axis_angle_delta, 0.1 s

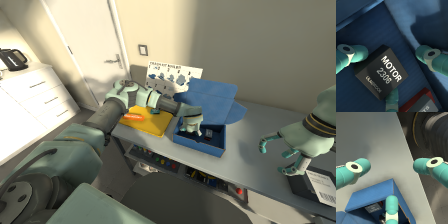R 403 -235 1049, 0 1 -100, -61 80 0, 59, tips 0 -38 147, 33 19 147, -32 19 147. L 565 71 881, 46 1 -89, 89 2 46, 66, tips 0 41 147, 35 -21 147, -35 -21 147. Base. Head 22 42. Camera 103 31 1411, 68 28 -67, 38 -92 0

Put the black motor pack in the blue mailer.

right position: 0.0 0.0 0.0; rotation: -1.00 -0.06 -0.06 0.1; gripper: 5.9; thumb: 0.0 0.0 0.0; index: 0.0 0.1 0.0; middle: 0.0 0.1 0.0
left position: 0.0 0.0 0.4; rotation: 0.85 0.52 0.07 0.1; gripper: 6.5; thumb: 0.0 0.1 0.0; index: 0.0 0.0 0.0; middle: 0.0 0.0 0.0
base: 0.0 0.0 0.0
